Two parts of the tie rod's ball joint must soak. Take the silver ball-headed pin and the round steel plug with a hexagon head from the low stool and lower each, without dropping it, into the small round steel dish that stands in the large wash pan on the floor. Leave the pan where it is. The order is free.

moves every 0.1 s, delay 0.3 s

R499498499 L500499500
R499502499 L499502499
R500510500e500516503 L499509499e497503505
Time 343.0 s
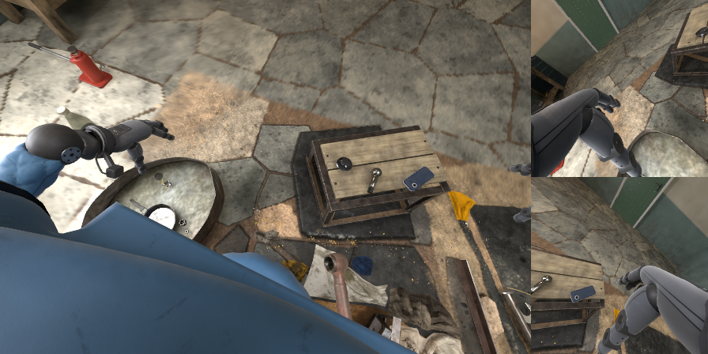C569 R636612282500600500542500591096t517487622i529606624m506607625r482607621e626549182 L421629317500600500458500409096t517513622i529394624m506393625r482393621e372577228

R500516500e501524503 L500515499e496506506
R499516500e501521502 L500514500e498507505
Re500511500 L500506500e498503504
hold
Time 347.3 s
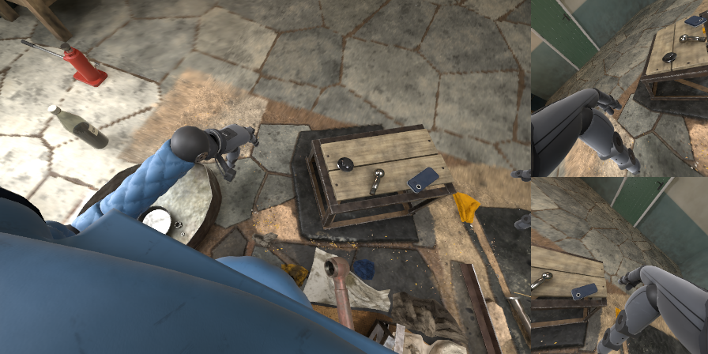C569 R638612281500600500541500591096t517487622i529606623m506607625r487540567e630550181 L489642322501600501440501420091t517507624i528400625m506399625r487460567e415609256

L551508505501505499500t500500499i500503500m500502500r500500501e528499534
L550508505501505498500t500502499i500501499m500502500r500500501e523494542
L549508506501505499500i500500499e524490543
L549508506500505499500t500500499i500502499m500501500e531489536
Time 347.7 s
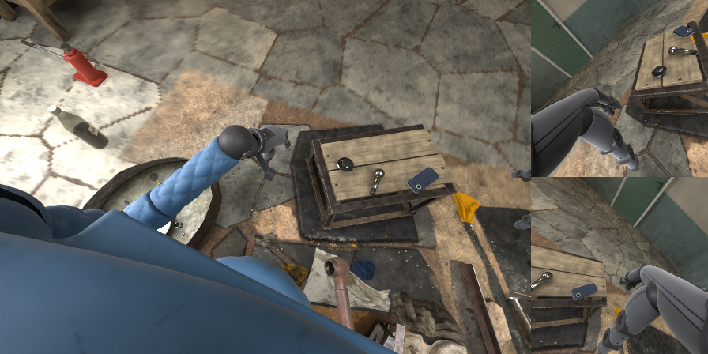C569 R638612281500600500541500591096t517487622i529606623m506607625r487540567e630550181 L512646325501600502434502425080t517500625i528404626m506404625r487460565e431611267

L549507507500505498500t500495501i500502501m500504500r500500499e539490523
L550507507500505498500t500499500i500501500m500502500r500501500e545490514
L551506506501505499500t500498500i500502500r500501500e548487511
L550506505501505499500t500491501i500506500m500504500r500500498e546481515
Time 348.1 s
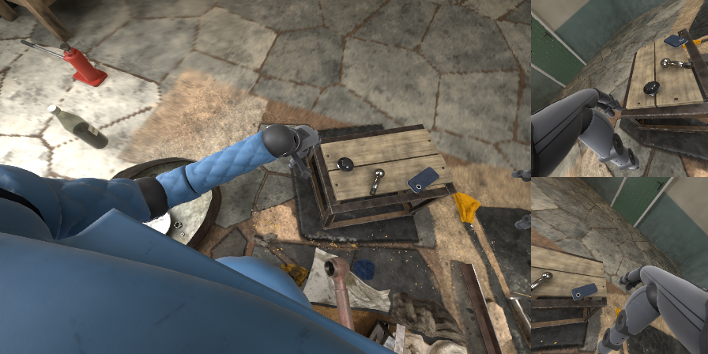C569 R638612281500600500541500591096t517487622i529606623m506607625r487540567e630550181 L534650327502600502428503430081t517502624i528406625m506405625r487460567e445607282

L547506504500505498500t500498499i500501499m500501499r500499500e543475521
L539505504500503498500t500500499m500501500e537474521
L528503503500502499500t500493500i500504500m500505500r500500499e529478515
L516500502t500501500i500501500m500501500r500500501e519485508
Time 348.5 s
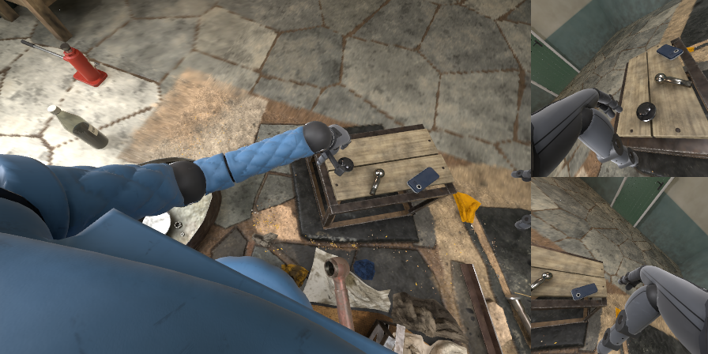C568 R634608279500600500542500591096t517487622i529606623m506607625r487540567e625546178 L554649328503600503422504437071t517497625i528409625m506409625r487460565e462595288

L505498501500501499500i500499500m500499500e508493503
L500498499i500498500
hold
hold
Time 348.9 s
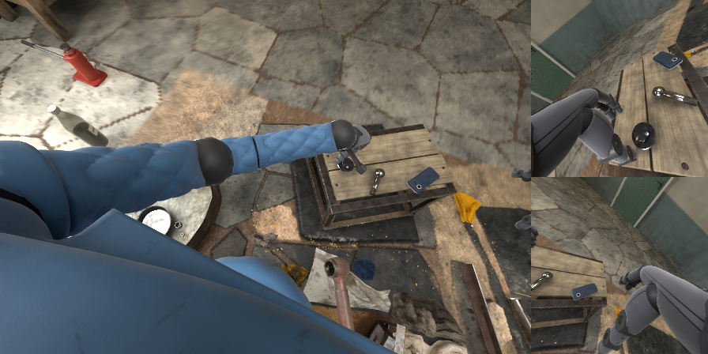C568 R634608278500600500542500591096t517487622i529606623m506607625r487540567e625545178 L565651330503600503420504440067t517494624i527411625m506411625r487460566e470588292

hold
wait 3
L498497500
hold
hold
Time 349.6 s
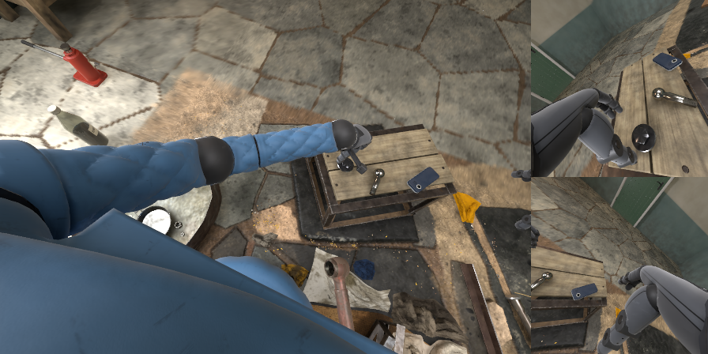C568 R634608278500600500542500591096t517487622i529606623m506607625r487540567e625546178 L565651330504600503420505440072t517498624i528409625m506409625r487459567e470588292

hold
L502505497e507495501
L503513495e512492501
L503519494499500501500e516490500
L503523494e519489498
